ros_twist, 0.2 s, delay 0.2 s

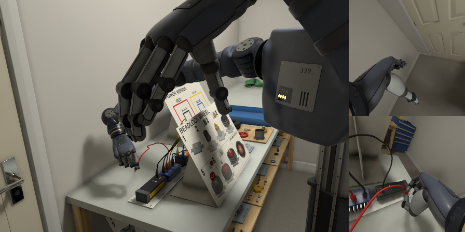R 430 -416 94, -22 15 -96, 16 98 12, 1, tips 18 34 106, 19 56 109, 6 45 62, -10 43 56, -22 42 51. L 575 236 502, 0 0 -100, -100 0 0, 96, tips 15 12 123, 21 -106 124, 4 -106 125, -13 -107 122, -28 -104 102. Camera 718 513 600, -42 -86 -31, -89 45 -4

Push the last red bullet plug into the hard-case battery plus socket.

right_twist: {linear: {x: -0.078, y: 0.052, z: -0.023}, angular: {x: 0.06, y: 0.70, z: -0.23}}
right_gripper: {position: 0.000}
right_thumb: {thumb_x: 0.000, thumb_y: 0.000, thumb_z: 0.000}
right_index: {index_x: 0.000, index_y: 0.000, index_z: 0.000}
right_middle: {middle_x: 0.000, middle_y: 0.000, middle_z: 0.000}
right_ring: {ring_x: 0.000, ring_y: 0.000, ring_z: 0.000}
right_little: {little_x: 0.000, little_y: 0.000, little_z: 0.000}
left_twist: {linear: {x: 0.000, y: 0.000, z: 0.000}, angular: {x: 0.00, y: 0.00, z: 0.00}}
left_gripper: {position: 0.096}
left_thumb: {thumb_x: 0.000, thumb_y: 0.000, thumb_z: 0.000}
left_index: {index_x: 0.000, index_y: 0.000, index_z: 0.000}
left_middle: {middle_x: 0.000, middle_y: 0.000, middle_z: 0.000}
left_ring: {ring_x: 0.000, ring_y: 0.000, ring_z: 0.000}
left_little: {little_x: 0.000, little_y: 0.000, little_z: 0.000}
